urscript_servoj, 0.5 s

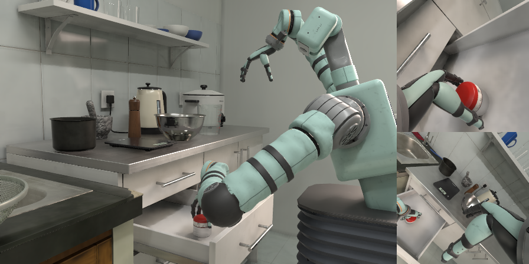R joints 159 61 -82 117 144 -111 126, 403 -42 1108, 0 0 -100, 100 0 0, 81, tips 13 -10 103, 18 89 104, 3 89 105. L joints 51 49 -51 113 53 -71 56, 517 106 642, 0 0 -100, -83 56 0, 81, tips 12 9 104, 18 -87 105, 3 -88 105. Torso joints 105. Camera 16 1022 1056, 49 -86 -12, -87 -50 2
servoj([2.7753, 1.0577, -1.4291, 2.0382, 2.5087, -1.9413, 2.2001]) # right
rq_move(0) # right
set_thumb([0.013, -0.010, 0.103]) # right
set_index([0.018, 0.089, 0.104]) # right
set_middle([0.003, 0.089, 0.105]) # right
servoj([0.8906, 0.8578, -0.8837, 1.9792, 0.9277, -1.2444, 0.9695]) # left
rq_move(0) # left
set_thumb([0.012, 0.009, 0.104]) # left
set_index([0.018, -0.087, 0.105]) # left
set_middle([0.003, -0.088, 0.105]) # left
set_torso([0.105])

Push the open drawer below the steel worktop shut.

servoj([1.0047, 0.9226, -0.8347, 2.1335, 1.1269, -1.4352, 1.0905]) # left
rq_move(18) # left
set_thumb([0.012, 0.001, 0.105]) # left
set_index([0.017, -0.082, 0.105]) # left
set_middle([0.003, -0.082, 0.106]) # left
